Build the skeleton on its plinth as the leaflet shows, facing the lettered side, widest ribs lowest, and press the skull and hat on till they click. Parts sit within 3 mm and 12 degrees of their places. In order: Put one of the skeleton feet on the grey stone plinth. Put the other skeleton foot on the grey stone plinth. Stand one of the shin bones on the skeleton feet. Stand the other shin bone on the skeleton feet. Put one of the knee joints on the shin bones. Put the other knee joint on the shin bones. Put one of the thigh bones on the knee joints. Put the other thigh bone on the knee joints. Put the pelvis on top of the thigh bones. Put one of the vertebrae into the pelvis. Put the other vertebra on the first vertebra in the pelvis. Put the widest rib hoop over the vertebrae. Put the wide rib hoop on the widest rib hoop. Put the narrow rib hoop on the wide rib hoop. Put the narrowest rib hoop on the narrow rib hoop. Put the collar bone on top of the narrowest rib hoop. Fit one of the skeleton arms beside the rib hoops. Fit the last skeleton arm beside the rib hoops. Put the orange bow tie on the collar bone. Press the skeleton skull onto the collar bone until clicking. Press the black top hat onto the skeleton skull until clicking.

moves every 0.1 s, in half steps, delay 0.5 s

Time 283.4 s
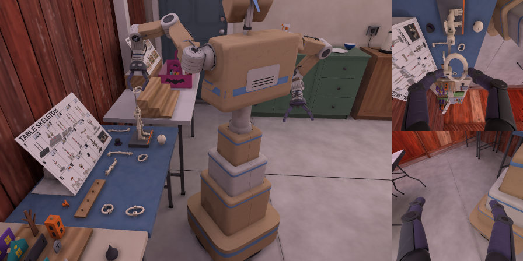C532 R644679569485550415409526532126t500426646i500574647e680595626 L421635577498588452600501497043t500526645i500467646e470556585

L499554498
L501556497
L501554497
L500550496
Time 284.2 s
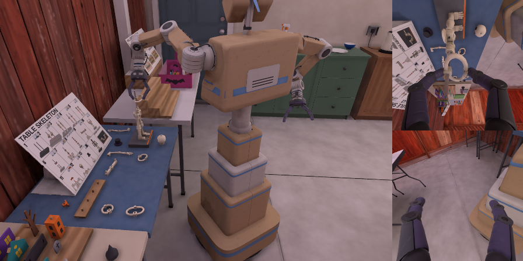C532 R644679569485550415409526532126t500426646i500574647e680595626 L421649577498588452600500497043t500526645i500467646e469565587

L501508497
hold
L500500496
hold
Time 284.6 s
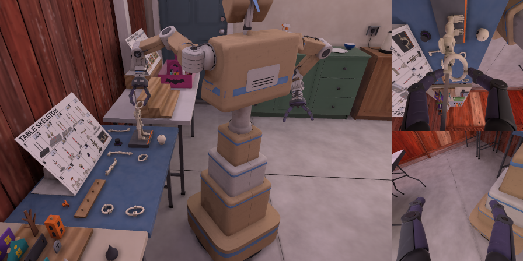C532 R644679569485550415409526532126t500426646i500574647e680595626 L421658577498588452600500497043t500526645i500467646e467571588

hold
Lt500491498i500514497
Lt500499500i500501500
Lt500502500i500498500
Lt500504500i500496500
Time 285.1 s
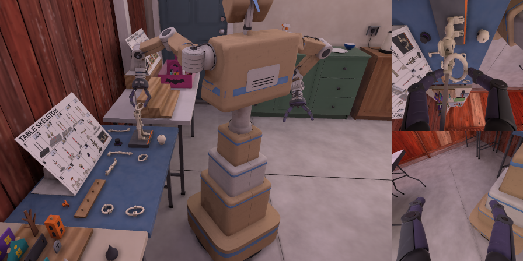C532 R644679569485550415409526532126t500426646i500574647e680595626 L421660577498588452600501497043t500526645i500467646e467573588

Lt500513500i500490500
Lt500514500i500490500
Lt500509500i500496500
Li500501500
L498490497500498500500
L498476497500496500500
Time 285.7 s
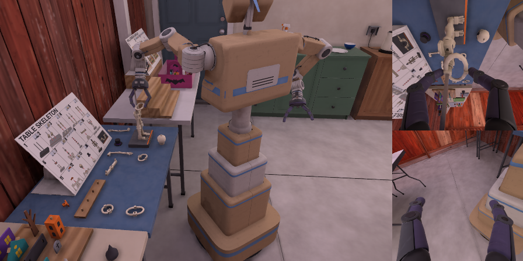C532 R644679569485550415409526532126t500426646i500574647e680595626 L421660577498588452600501497048t500529646i500464646e467573588

L498464489500480500500
L500456477500458500500
L498454459502440499500e439446455
L497454443503430501500e437442445
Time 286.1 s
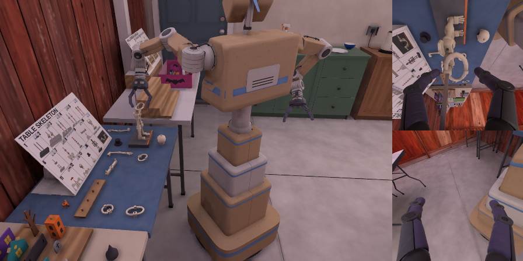C532 R644679569485550415409526532126t500426646i500574647e680595626 L421660577498588452600501497067t500541646i500457646e467573588

L499458430503428501500e440446438
L500462420502424499500
L500468413500420500500
L499478411501422502500
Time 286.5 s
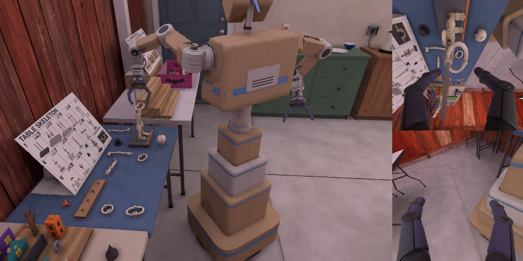C532 R644679569485550415409526532126t500426646i500574647e680595626 L421653575505588452599501513066t500541646i500459646e463567585

L498488409501424502500
L499498408501422502500
L499508408501422502500
L502516409499422503500
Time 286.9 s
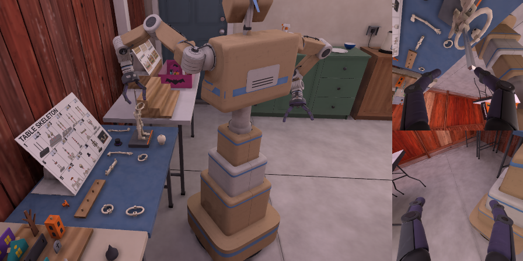C532 R644679569485550415409526532126t500426646i500574647e680595626 L421644562529589464577501564066t500541646i500459646e450554571

L502520409499420503500
L504524412499422503500e474496401
L507530413498422501500e480500400
L508534415497422502500
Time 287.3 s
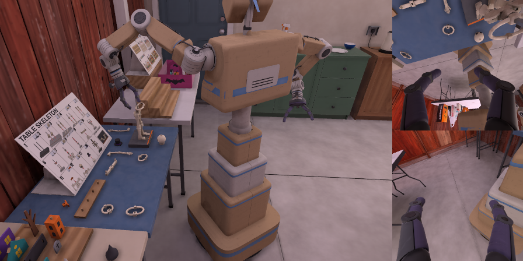C532 R644679569485550415409526532126t500426646i500574647e680595626 L420641543543589487527500596066t500541646i500459646e440547554

L507538413498420504500
L508540415498422504500
L510542418497424502500
L514544416497420502500
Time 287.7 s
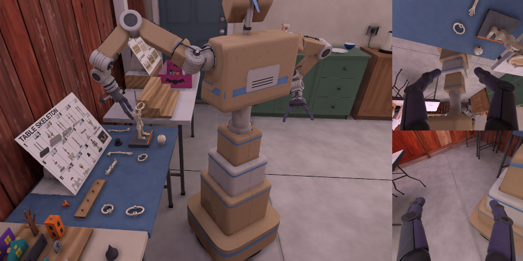C532 R644679569485550415409526532126t500426646i500574647e680595626 L420646524541590514467500594066t500541646i500459646e433546533

L515546418497422502500
L516550417498422501500e501562438
L518550416498422501500e500574448
L519550413496420500500e508576445
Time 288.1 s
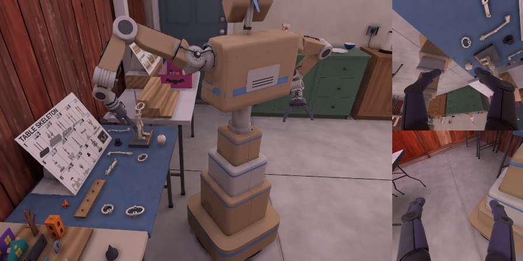C532 R644679568485550415409526532126t500426646i500574647e680595626 L421655506525591533420500559066t500541646i500459646e431549511

L518552416496420500500
L518556416497422502500
L520558415497422502500
L520560415497420499500
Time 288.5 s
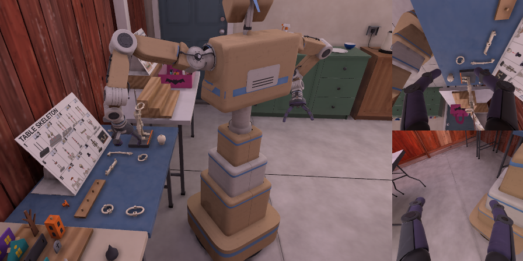C532 R644679568485550415409526532126t500426646i500574647e680595626 L423666488502591540400501503066t500541646i500459646e431560494

L517560414497422499500
L517562414496422500500
L517562421496424500500
L513558433497428499500
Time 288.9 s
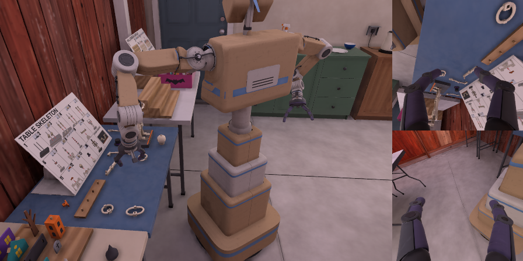C532 R644679568485550415409526532126t500426646i500574647e680595626 L427678468480592533416502446066t500541646i500459646e434577483

L509550450497438499500
L504534469497454499500
L501524483497464499500
L497514495497476499500
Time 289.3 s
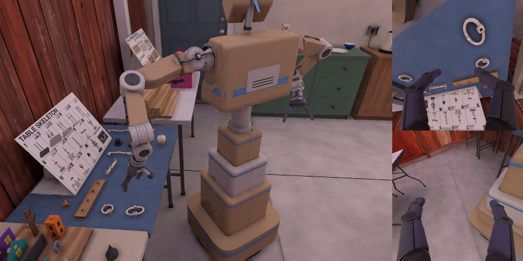C532 R644679568485550415409526532126t500426646i500574647e680595626 L431692449467593516461502408066t500541646i500459646e441592475

L499508498497486499500
L497506499
L497504499
L500500500
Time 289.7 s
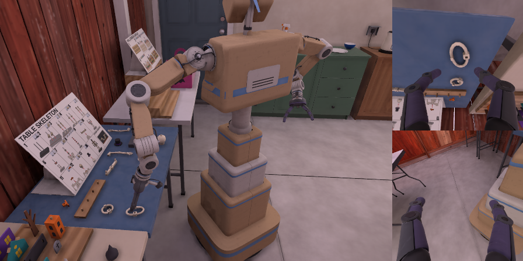C532 R644679568485550415409526532126t500426646i500574647e680595626 L435704437465594500506502400066t500541646i500459646e445600473

hold
hold
L500498500
hold
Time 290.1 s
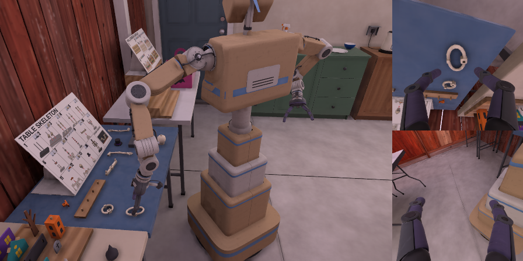C532 R644679568485550415409526532126t500426646i500574647e680595626 L434707436465594494518501402066t500541646i500459646e444600474

L501504502
L500514504500498500500
L500524504
L501526502
L501522502
L501518502
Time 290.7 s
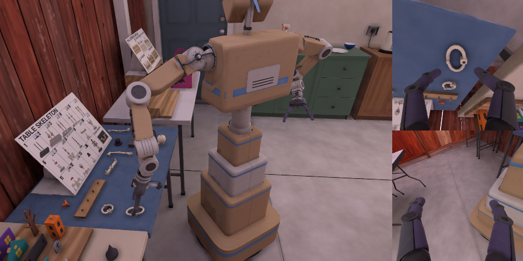C532 R644679568485550415409526532126t500426646i500574647e680595626 L434707436465594494518501402066t500541646i500459646e445601474

L501512502
L501508502
L500504500
hold
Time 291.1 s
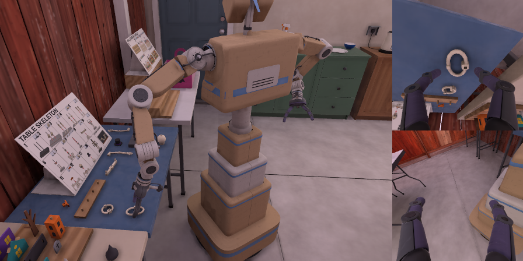C532 R644679568485550415409526532126t500426646i500574647e680595626 L434713437465594494519501402066t500541646i500459646e447605474

hold
Lt500495500i500505500
hold
L499502498
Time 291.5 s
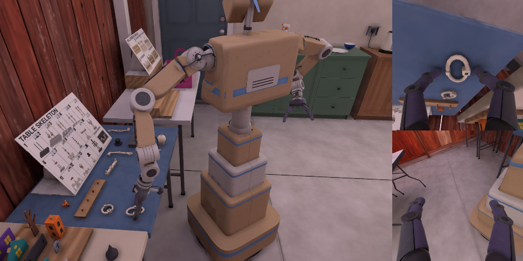C532 R644679568485550415409526532126t500426646i500574647e680595626 L435715437465594494519501402066t500541646i500459646e448606473

L500502500t500495500i500505500
Lt500495500
Lt500495500i500505500
Lt500495500i500505501
Lt500495500
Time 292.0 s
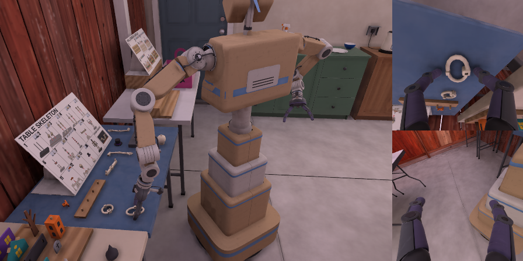C532 R644679568485550415409526532126t500426646i500574647e680595626 L435715437465594494519501402062t500539646i500460646e448607473

Lt500495500i500505500
Lt500495500i500505500
Lt500495500
L500500500t500495500i500505500
L499492503t500497499
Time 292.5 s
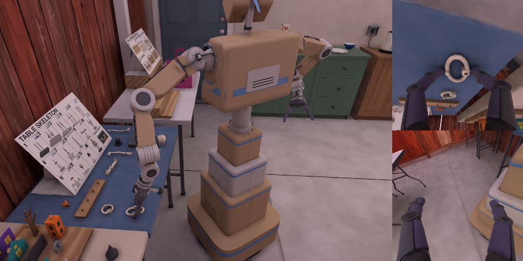C532 R644679568485550415409526532126t500426646i500574647e680595626 L435715437465594494519501402053t500534646i500464646e448607473

L498476508500504500500t500491498i500515497
L495452522499518498500t500484495i500525493
L491434539501534497500t500483495i500527492
L486426556501544494500t500481494i500527492
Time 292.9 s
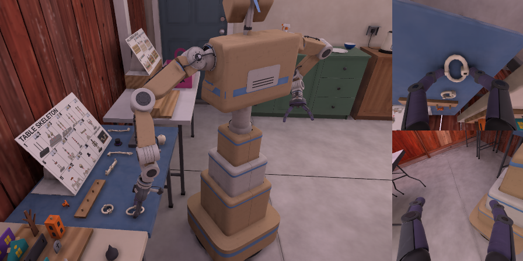C532 R644679568485550415409526532126t500426646i500574647e680595626 L435715437465594494519501402046t500530646i500467646e448606473

L482424570500548493500
L480426578500550493500
L480428581500552493500
L479428584500552493500e471418544
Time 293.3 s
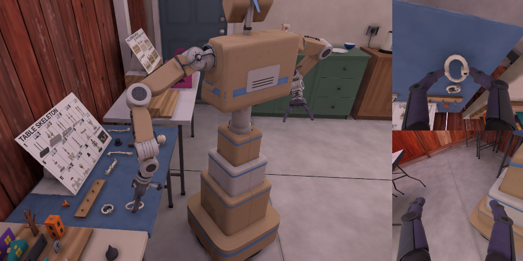C532 R644679568485550415409526532126t500426646i500574647e680595626 L433707441466594498506500400043t500529646i500469646e443599475

L481428587500552493500
L482432589499552494500
L481434587500552496500
L486436587503552498500
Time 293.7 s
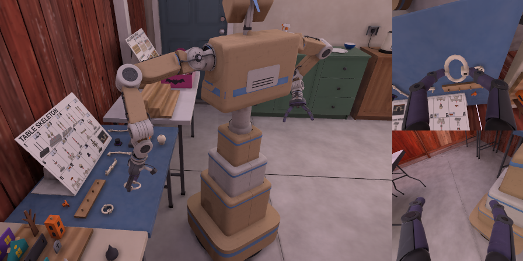C532 R644679568485550415409526532126t500426646i500574647e680595626 L430693455471595507474499403043t500529646i500469646e436585480

L487436588506552501500
L488436590507550503500
L491438591507548503500
L489440592508548502500
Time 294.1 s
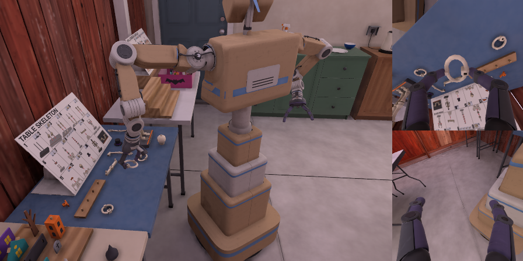C532 R644679568485550415409526532126t500426646i500574647e680595626 L425678474479597515440499420043t500529646i500469646e431567491

L490442589508546502500
L491442588507542500500e524450558
L490442589507538500500e529450557
L491444591506534501500e531456561
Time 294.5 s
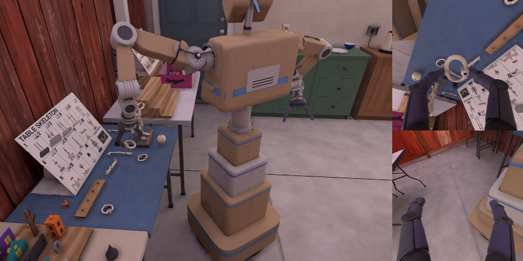C532 R644679568485550415409526532126t500426646i500574647e680595626 L422665494485596524414500448043t500529646i500469646e431553504

L492444592504532500500e535460563
L493446594502524499500e539464563
L494448593502516499500
L497450594502508499500
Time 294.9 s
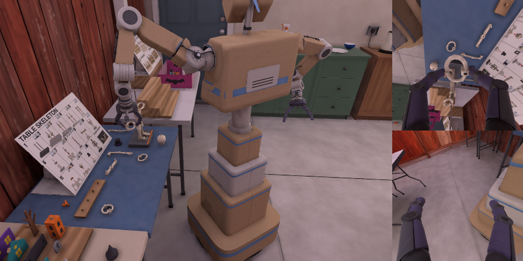C532 R644679569485550415409526532126t500426646i500574647e680595626 L420652514493594532402500479043t500529646i500469646e435541518

L494452593
L494454596
L496458595
L495464590
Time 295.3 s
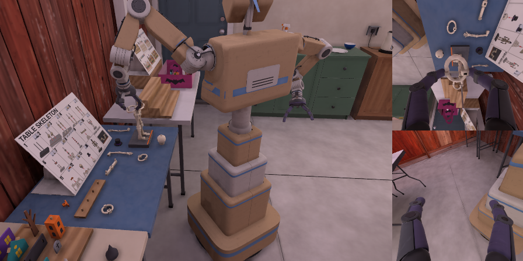C532 R644679569485550415409526532126t500426646i500574647e680595626 L418640536500594534400500500043t500529646i500469646e442532533

L494472584e526494524
L495488564
L497504544
L499514522
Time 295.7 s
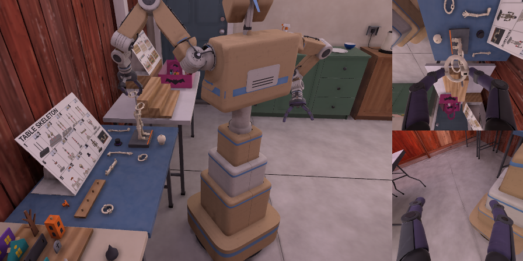C532 R644679569485550415409526532126t500426646i500574647e680595626 L417630559502594534400501502043t500529646i500469646e455525547

L499516506
L499514498
L499510498
hold
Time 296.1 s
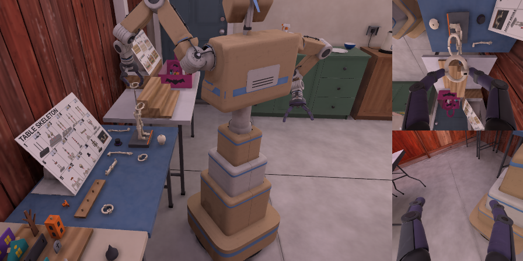C532 R644679569485550415409526532126t500426646i500574647e680595626 L416627575502594534400501502043t500529646i500469646e459526552

hold
hold
L510500496
L517502497
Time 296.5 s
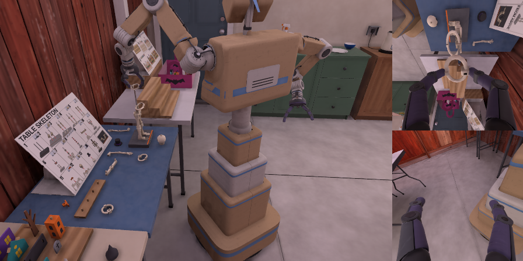C532 R644679569485550415409526532126t500426646i500574647e680595626 L415630576502594535400501502043t500529646i500469646e457528554

L513502499
L507504500502502499500
L502506499
hold
L501504497
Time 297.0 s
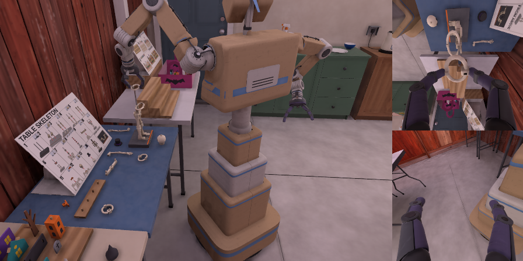C532 R644679569485550415409526532126t500426646i500574647e680595626 L416631576502594535400501502043t500529646i500469646e457528554

L501504497
L501504497
L501506497
L501506497
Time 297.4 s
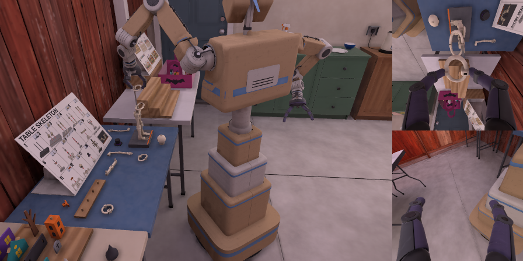C532 R644679569485550415409526532126t500426646i500574647e680595626 L418632576502593536400501503043t500529646i500469646e457528555

L499504498
hold
hold
hold
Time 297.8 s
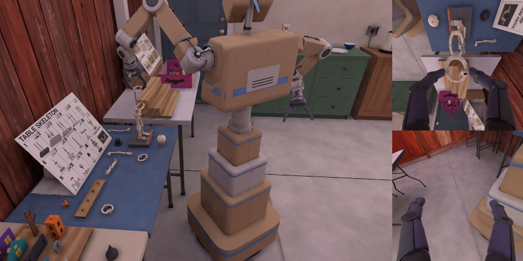C532 R644679569485550415409526532126t500426646i500574647e680595626 L418633576502593536400501503043t500529646i500469646e457529555

L501516497500498500500
L501534497
L500548496497500499500
L500556496e477548531
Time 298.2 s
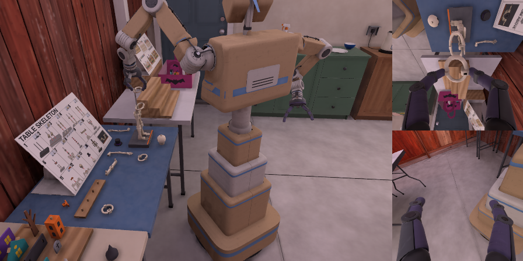C532 R644679569485550415409526532126t500426646i500574647e680595626 L418635576502593536400501503043t500529646i500469646e456529555

L500558496e477552531
L501552497
L501538497
L501524497e491526513
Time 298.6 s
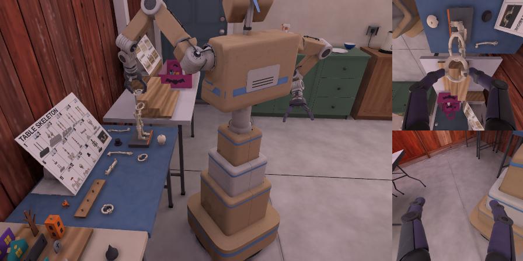C532 R644679569485550415409526532126t500426646i500574647e680595626 L418640576502594535400501502043t500529646i500469646e454532557

L501514497e496526517
L501508497e500518514
L501504497e500510507
hold
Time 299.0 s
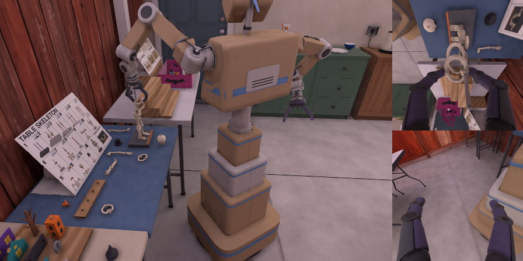C532 R644679569485550415409526532126t500426646i500574647e680595626 L418652576502594534400502503043t500529646i500469646e449542562

hold
hold
Lt500486496i500521494
Lt500495499i500507499
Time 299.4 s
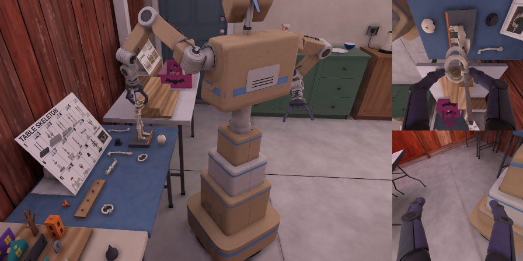C532 R644679569485550415409526532126t500426646i500574647e680595626 L418655576502594534400502502043t500529646i500469646e448546565

Lt500501500i500499500
Lt500503500i500497500
Lt500505500i500496500
Lt500512500i500490500
L500498500i500492500
Lt500506500i500495500
Li500499500
hold
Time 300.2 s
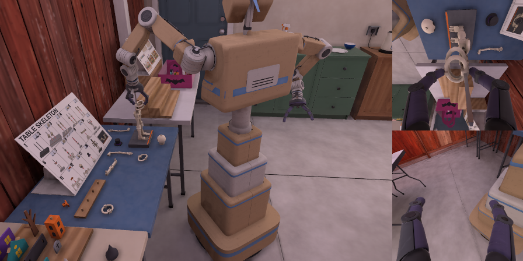C532 R644679569485550415409526532126t500426646i500574647e680595626 L418656576502594534400501502049t500532646i500466647e448547565

L500498496
L498496482
L498496466
L498496452
L499500442497502499500
L500516432491508501500
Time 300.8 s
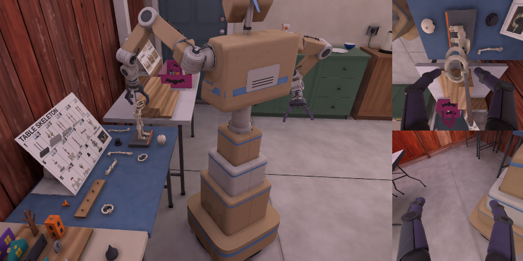C532 R644679569485550415409526532126t500426646i500574647e680595626 L418656576502594534400501502066t500541646i500459647e448547565

L501538426485512502500
L508566434482516502500
L514586447480518503500
L517594452480516503500
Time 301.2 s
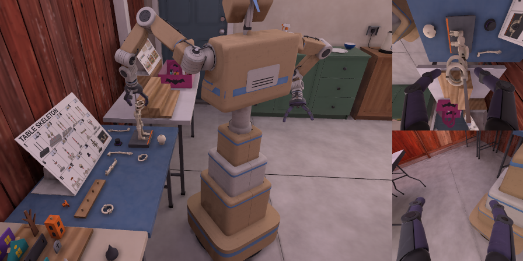C532 R644679569485550415409526532126t500426646i500574647e680595626 L418655570502594534400501502066t500541646i500459647e446546562

L517592456482516504500
L517588452484516505500e508608535
L515586446485516507500e518624533
L512580440487514506500e517612515
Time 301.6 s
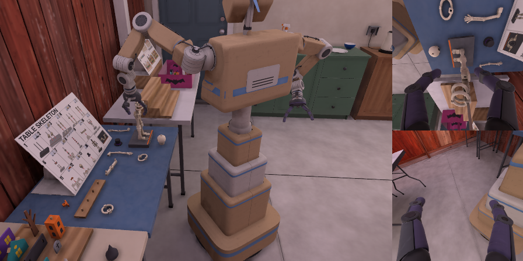C532 R644679569485550415409526532126t500426646i500574647e680595626 L419664556504597525401501511066t500541646i500459647e441554561

L507568439489512505500e510590496
L504556450490510504500e509572492
L504544469495506503500e515558498
L503530486e513542499
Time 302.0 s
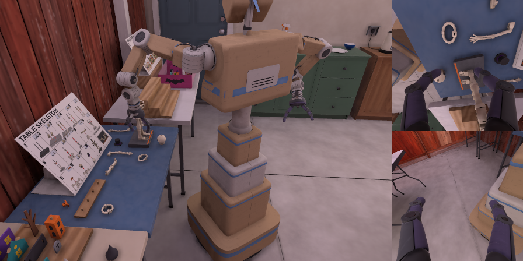C532 R644679569485550415409526532126t500426646i500574647e680595626 L422685545504599511403501523066t500541646i500459647e440575567

L500520493
L500514496
L501508497e508514502
L501504497
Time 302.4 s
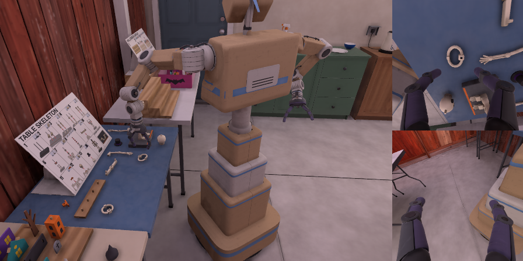C532 R644679569485550415409526532126t500426646i500574647e680595626 L424701533502600502405501532066t500541646i500459647e442595567

hold
hold
hold
hold
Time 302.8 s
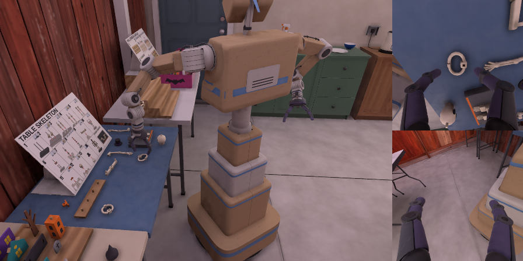C532 R644679569485550415409526532126t500426646i500574647e680595626 L424707531501600501406500533066t500541646i500459647e444602566

hold
L501496502
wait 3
L502510499498502501500
L504522500e517526504
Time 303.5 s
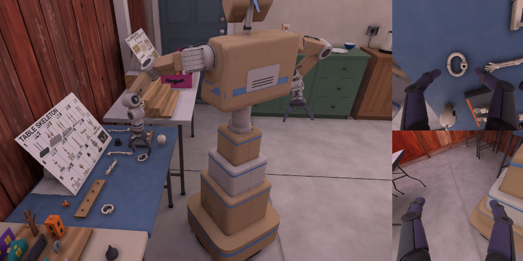C532 R644679569485550415409526532126t500426646i500574647e680595626 L424707531501600501406500533066t500541646i500459647e445604567

L503526498e519536500
L501524497e511528495
L502522499e510522496
L500516500e511520498
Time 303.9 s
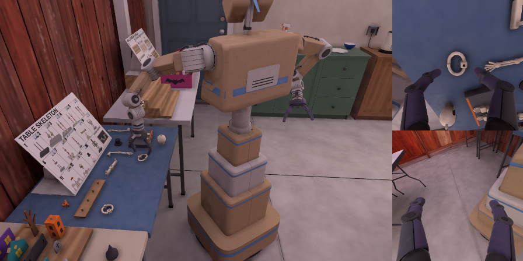C532 R644679569485550415409526532126t500426646i500574647e680595626 L424708531500600501406500534066t500541646i500459647e445604567

L499510498e512518500
L501506497e510514501
Le507508500
hold
